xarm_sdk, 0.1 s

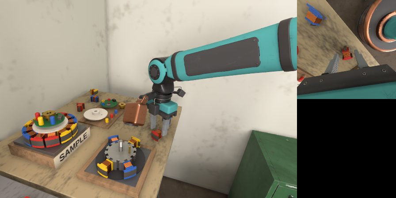R 466 -117 41, 0 0 -100, -97 22 0, 47. Base. Camera 215 364 408, 49 -77 -42, -83 -56 6
arm.set_servo_cartesian([466.1, -117.3, 41.4, 179.9, -0.2, -103.0])
arm.set_gripper_position(367)
base.move(0.0, 0.0, 0.0)

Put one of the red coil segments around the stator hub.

arm.set_servo_cartesian([465.9, -117.6, 31.4, 179.9, -0.2, -103.0])
base.move(0.1, -0.1, 0.0)
